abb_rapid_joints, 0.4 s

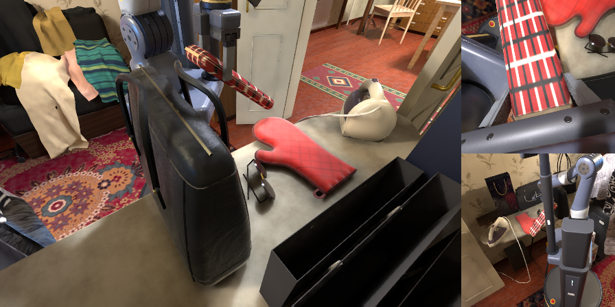R joints -62 0 115 -4 66 109, 194 223 1056, 5 -4 -100, 71 70 0, 84. Torso joints 530. Camera 697 341 1277, -71 -12 -70, -16 99 -1
MoveAbsJ [-61.8,0.2,115.0,-3.8,65.6,108.9], vmax, fine, tool0;
g_MoveTo 84.4;
Set_torso [530.0];

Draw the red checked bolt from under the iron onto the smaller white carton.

MoveAbsJ [-60.9,-0.9,115.5,-2.9,65.7,108.7], vmax, fine, tool0;
g_MoveTo 75.7;
